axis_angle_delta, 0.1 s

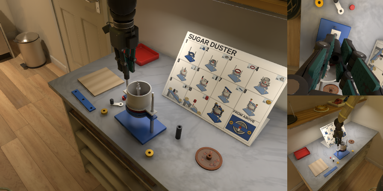R 569 -371 236, 0 0 -100, 86 -51 0, 15. Base. Camera -46 -654 680, 72 25 -65, 33 -94 0

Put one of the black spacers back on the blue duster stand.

position: 0.1 0.1 -2.3; rotation: -0.17 -0.87 -0.46 0.2; gripper: 0.9
base: 0.0 0.0 0.0
